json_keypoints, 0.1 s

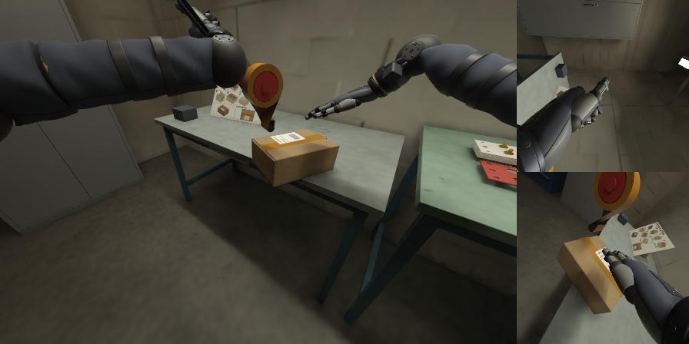R 625 -265 962, 4 4 -100, 69 72 5, 29, tips 55 104 75, 27 143 97, 5 153 102, -17 145 97, -39 120 89. L 677 60 1241, 74 -32 59, -56 -78 28, 0, tips 65 -95 80, 22 -46 74, 5 -42 71, -11 -41 70, -29 -47 74. Base. Head -3 34. Camera 139 -5 1155, 83 -4 -56, -5 -100 0
{"right": {"points": [620.2, -269.1, 1081.6, 607.4, -282.5, 960.5, 641.7, -247.0, 963.0], "thumb": [55.4, 103.8, 74.6], "index": [26.5, 143.4, 96.7], "middle": [4.7, 153.0, 102.1], "ring": [-17.4, 145.0, 97.5], "little": [-39.4, 120.1, 88.8]}, "left": {"points": [588.1, 97.5, 1169.2, 671.1, 51.8, 1243.4, 682.4, 67.4, 1237.8], "thumb": [64.8, -95.3, 79.7], "index": [21.9, -45.6, 74.0], "middle": [4.7, -41.8, 70.6], "ring": [-11.5, -41.1, 69.5], "little": [-29.0, -47.0, 73.6]}, "base": [0.0, 0.0, 0.000], "head": [-0.054, 0.592]}

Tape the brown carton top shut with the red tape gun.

{"right": {"points": [620.8, -270.7, 1077.3, 607.9, -284.2, 956.2, 642.4, -248.5, 958.8], "thumb": [55.5, 104.3, 74.9], "ring": [-17.5, 145.0, 97.4], "little": [-39.9, 122.2, 85.8]}, "left": {"points": [588.1, 96.6, 1168.6, 671.1, 51.8, 1243.4, 682.3, 67.3, 1237.6], "thumb": [63.8, -95.6, 79.4], "index": [22.0, -45.2, 70.5], "middle": [4.7, -43.3, 66.4], "ring": [-11.5, -42.0, 66.5], "little": [-29.1, -46.8, 72.4]}, "base": [0.2, 0.0, 0.000]}
